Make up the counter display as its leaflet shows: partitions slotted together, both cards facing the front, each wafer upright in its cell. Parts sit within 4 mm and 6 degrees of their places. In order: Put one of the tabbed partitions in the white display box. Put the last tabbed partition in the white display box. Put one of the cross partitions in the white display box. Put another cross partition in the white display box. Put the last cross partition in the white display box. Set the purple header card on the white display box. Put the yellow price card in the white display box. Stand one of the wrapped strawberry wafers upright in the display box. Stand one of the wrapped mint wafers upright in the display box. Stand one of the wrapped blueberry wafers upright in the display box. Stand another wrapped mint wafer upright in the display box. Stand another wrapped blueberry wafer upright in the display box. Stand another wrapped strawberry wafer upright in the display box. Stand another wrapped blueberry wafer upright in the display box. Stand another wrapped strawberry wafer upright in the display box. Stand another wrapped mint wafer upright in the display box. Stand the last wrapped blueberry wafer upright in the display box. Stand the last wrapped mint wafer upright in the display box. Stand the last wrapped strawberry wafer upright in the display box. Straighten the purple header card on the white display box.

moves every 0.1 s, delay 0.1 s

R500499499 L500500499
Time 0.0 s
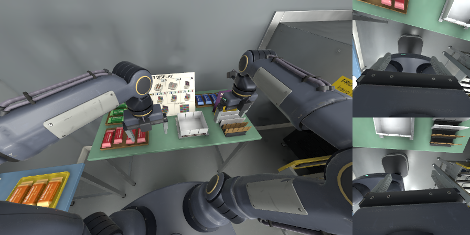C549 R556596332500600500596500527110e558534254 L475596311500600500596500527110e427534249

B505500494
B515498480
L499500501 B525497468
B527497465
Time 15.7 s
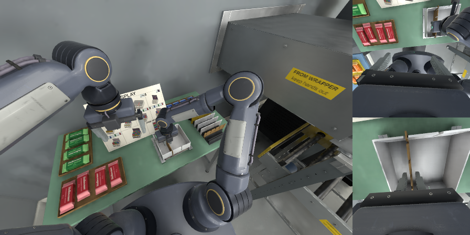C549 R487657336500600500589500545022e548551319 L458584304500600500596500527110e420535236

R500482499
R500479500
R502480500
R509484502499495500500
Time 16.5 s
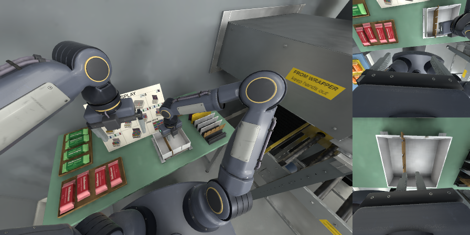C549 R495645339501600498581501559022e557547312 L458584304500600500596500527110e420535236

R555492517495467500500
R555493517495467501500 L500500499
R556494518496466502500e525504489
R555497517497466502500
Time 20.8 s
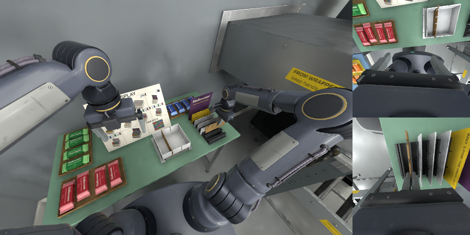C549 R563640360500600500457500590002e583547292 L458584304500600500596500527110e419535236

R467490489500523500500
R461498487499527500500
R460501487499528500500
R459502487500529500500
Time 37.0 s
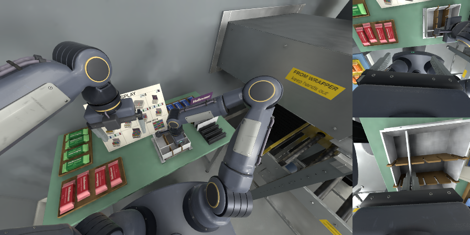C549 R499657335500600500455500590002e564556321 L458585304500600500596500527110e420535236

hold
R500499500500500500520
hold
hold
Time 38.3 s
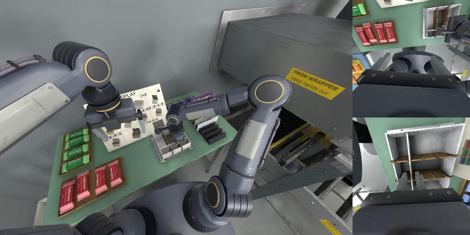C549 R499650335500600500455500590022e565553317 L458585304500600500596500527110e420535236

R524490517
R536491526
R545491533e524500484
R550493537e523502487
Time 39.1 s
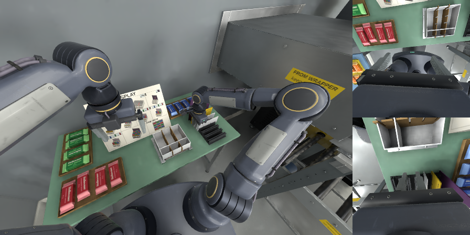C549 R528643357499600501455499589022e581553307 L458585304500600500596500527110e420535236

R547503533
R538502526
R527501518
R515500510
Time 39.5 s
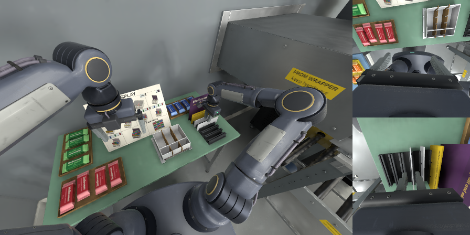C549 R551645373500600500455500589022e586558309 L458585304500600500596500527110e419535236

R507500504
R502500501
hold
hold
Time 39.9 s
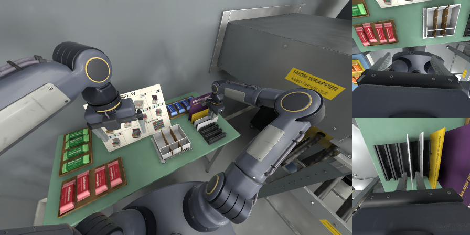C549 R556645376500600500455500589022e587560310 L458585304500600500596500527110e419535236

hold
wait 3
R499498499
hold
hold
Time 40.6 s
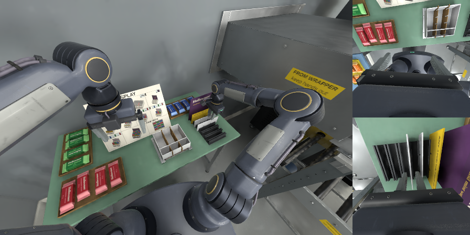C549 R556645377500600500455500589022e587560310 L458585304500600500596500527110e419535236

hold
R499507499
R499516498
R500520498e505511507
R500520499500500501500
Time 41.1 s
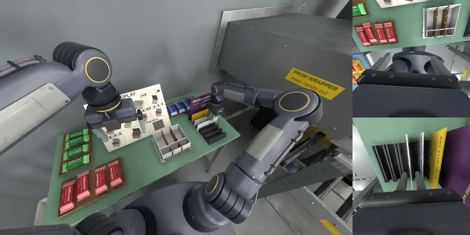C549 R555649376500600500455500589022e587561311 L458585304500600500596500527110e419535236

R500516499
R500512499
R499506498
hold
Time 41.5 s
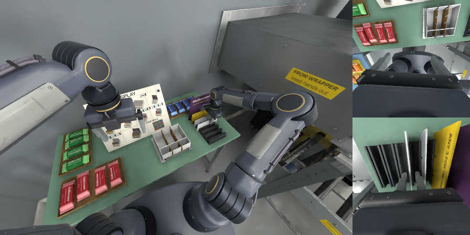C549 R556656376499600500455500589022e589565313 L458584304500600500596500527110e419535236

R500499499
R500499499500500500478
hold
hold
hold
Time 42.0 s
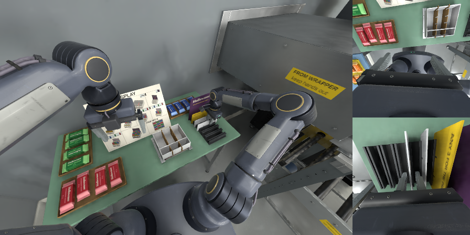C549 R555657376499600500455500589020e589565313 L458584304500600500596500527110e419535236

hold
hold
R499497500
R499488500
R499478500
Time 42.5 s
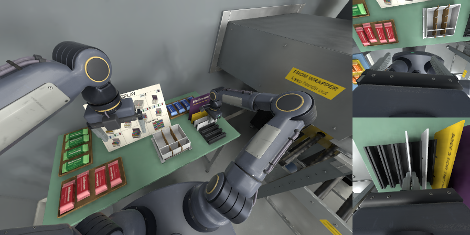C549 R555656376500600499455500589002e589565313 L458584304500600500596500527110e419535236

R499469500
R499463499
R495463495
R488467492
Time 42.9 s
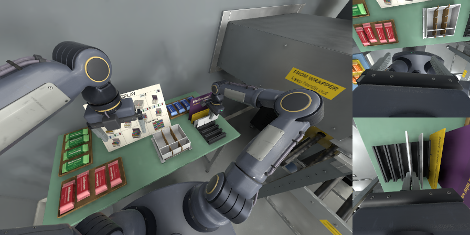C549 R555644376499600500455500589002e587560309 L458584304500600500596500527110e419535236

R475478486
R464489479
R459497476e491494499
R458500475e492496502
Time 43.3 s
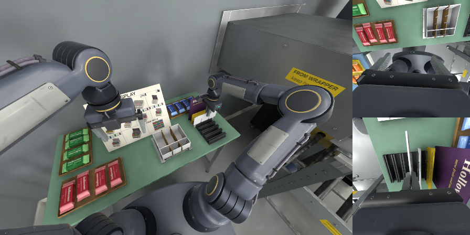C549 R547635372499600500455500589002e583554305 L458584304500600500596500527110e419535236

R458502475
R455502474
R456502475
R458502475
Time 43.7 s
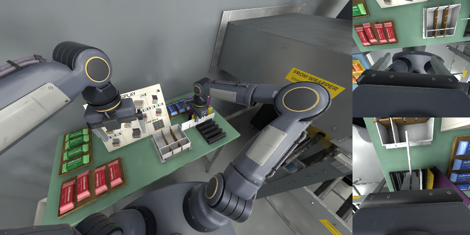C549 R526635360500600500455500589002e578552307 L458585304500600500596500527110e419535236

R456502475
R457502475500500500500
R460502476e482504516
R465501480
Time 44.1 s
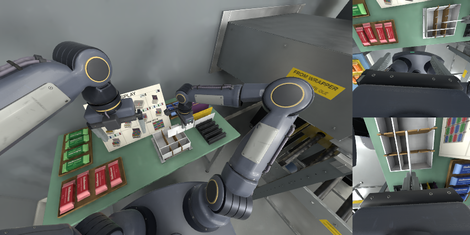C549 R507637349500600500455500589002e571552312 L458585304500600500596500527110e420535236

R475501485
R484501490
R492500495
R498499498
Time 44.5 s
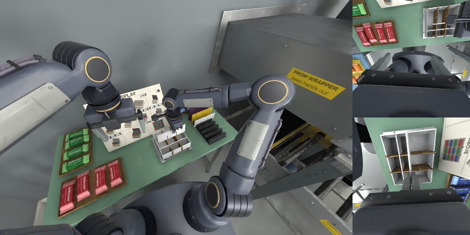C549 R495637343500600500455500589002e565553317 L458584304500600500596500527110e420535236

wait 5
R501500499
hold
hold
hold
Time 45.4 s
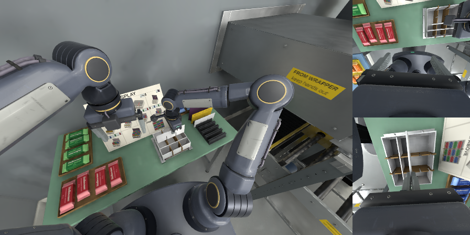C549 R495637343500600500455500589002e564553317 L458584304500600500596500527110e420535236

R500504499
R500510499
R500514499
R500516499
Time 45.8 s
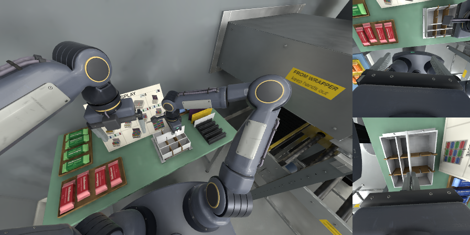C549 R495640343500600500455500589002e564553318 L458584304500600500596500527110e420535236

R500519499
R500522499
R501524499
R501523499
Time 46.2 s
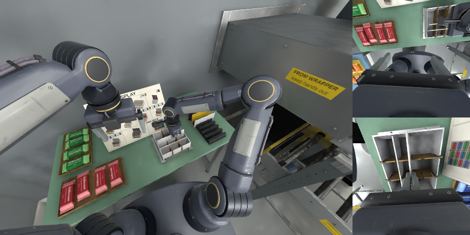C549 R495650343500600500455500589002e562556321 L458584304500600500596500527110e420535236

R500518499
R500511499
R500505499
hold
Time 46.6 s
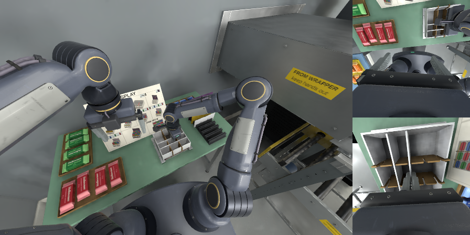C549 R495657342500600500455500589002e561559325 L458584304500600500596500527110e420535236

hold
hold
R500499499500500500520
hold
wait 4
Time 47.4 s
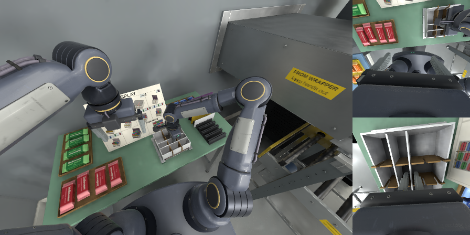C549 R495657342500600500455500589015e561559325 L458584304500600500596500527110e420535236

hold
hold
R501495500e504501500
R501486500
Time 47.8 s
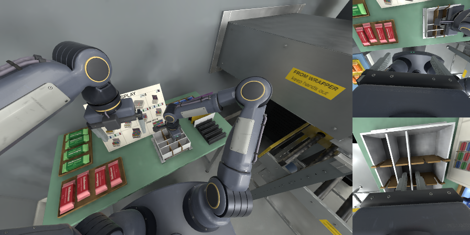C549 R495657342500600500455500589022e561559325 L458584304500600500596500527110e420535236

R501480499
R499478498
R504482502
R512487507
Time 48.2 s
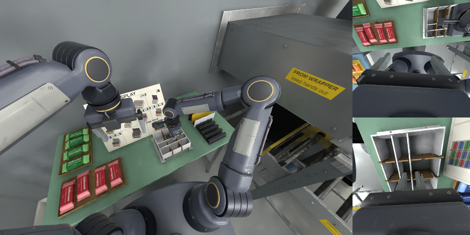C549 R495648343500600500455500589022e563557322 L458584304500600500596500527110e420535236

R523490515
R536491523
R546491529501500501500
R550491532e526500485
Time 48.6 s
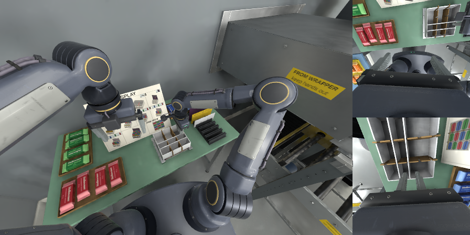C549 R507644351499600500455500589022e569555317 L458585304500600500596500527110e420535236

R553492534e523504489
R553494535
R551499535
R548505537500499499500
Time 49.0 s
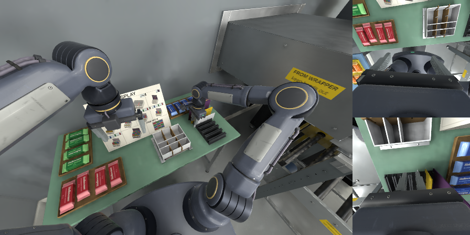C549 R530641366498600500455499589022e579556311 L458584304500600500596500527110e419535236

R543507537
R536506532500500499500
R528504524
R517502514
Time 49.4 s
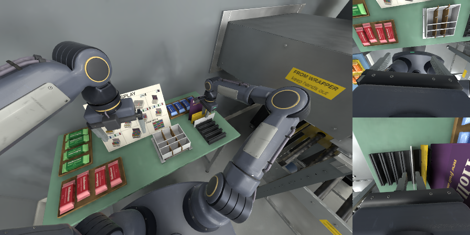C549 R548644382499600500454500589022e584562315 L458584304500600500596500527110e419535236

R508500507
hold
hold
hold
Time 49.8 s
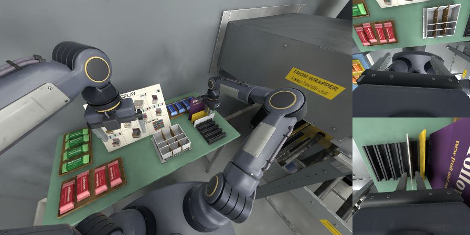C549 R552645385500600500454500589022e585564317 L458584304500600500596500527110e419535236

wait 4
R499499499
hold
R499499499
hold
hold
R499507498e503505503
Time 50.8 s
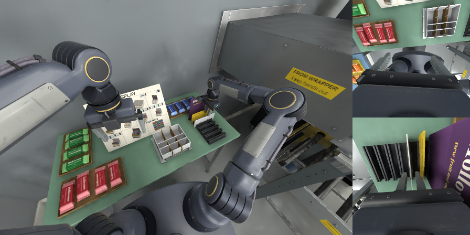C549 R551645385500600500454500589022e584564317 L458584304500600500596500527110e419535236

R500515498e504508505
R500520498500501499500e503509506
R500520499
R500516499
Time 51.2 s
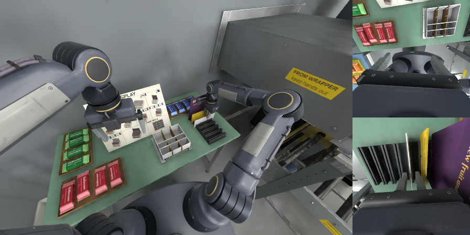C549 R551652384500600500455500589022e586567318 L458585304500600500596500527110e419535236

R500511498
R500506498
hold
hold
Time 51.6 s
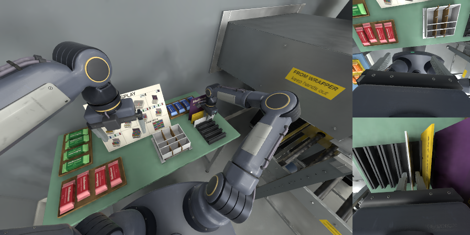C549 R552657384501600500455500589022e586569320 L458585304500600500596500527110e419535236

R499499499500500500478
hold
R500499499
hold
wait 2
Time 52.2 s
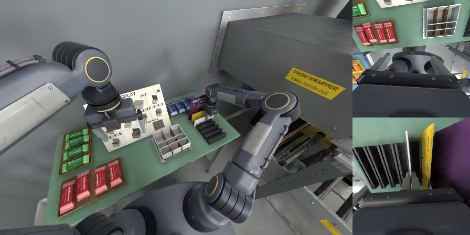C549 R552657384501600500455501589003e586569320 L458585304500600500596500527110e419535236

R499497499
R499488499
R499477499
R500468499
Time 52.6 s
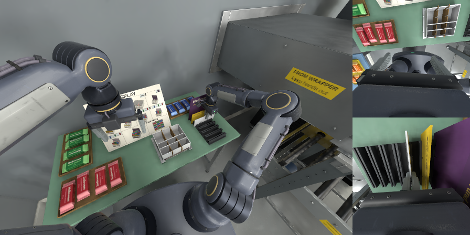C549 R551653384501600500455501589002e586568319 L458585304500600500596500527110e419535236

R499465499
R494464496
R487468492
R475477485
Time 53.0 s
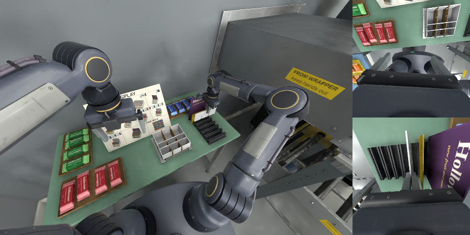C549 R551640384500600500455500589002e584563315 L458585304500600500596500527110e419535236

R465489479
R459496476e491494499
R457500475
R458502475
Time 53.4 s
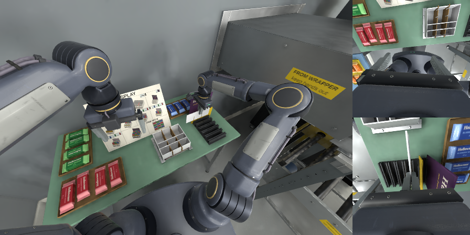C549 R536634376501600500455500589002e580558313 L458584304500600500596500527110e419535236

R456502474
R457502475
R457502474
R457502474
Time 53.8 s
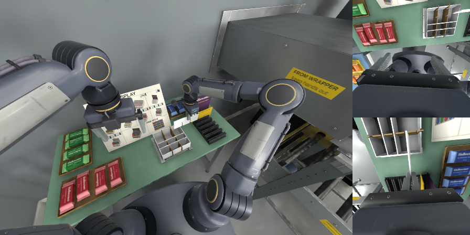C549 R515635364501600500455501589002e574555315 L458584304500600500596500527110e420535236

R457502475e482502513
R460502477
R465502479
R474501484
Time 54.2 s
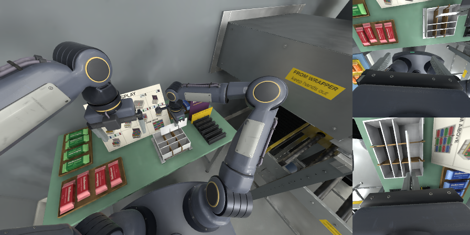C549 R497637354501600500455501589002e565556320 L458585304500600500596500527110e420535236

R483500490
R492500494
hold
hold
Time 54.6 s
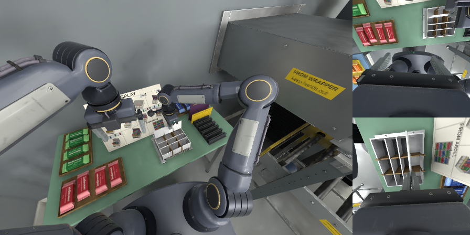C549 R491637350501600500455501589002e560556322 L458585304500600500596500527110e420535236

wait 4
R501500499
hold
hold
hold
R501504500
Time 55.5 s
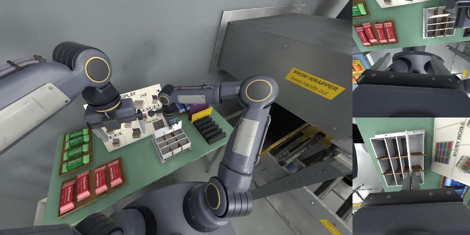C549 R491637350500600500455500589002e560556322 L458585304500600500596500527110e420535236

R500508500501500501500
R500510499
R500511499
R500514499
